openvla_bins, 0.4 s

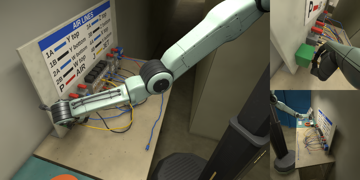R -289 162 833, -32 69 65, 39 -53 76, 0, tips 22 42 129, 26 68 131, 8 55 75, -14 53 66. Base. Camera 762, 0 -76 -66

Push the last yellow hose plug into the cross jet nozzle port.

125 128 128 128 132 129 0 129 135 123 129 122 123 128 127 128 128 127 129 128 128 128
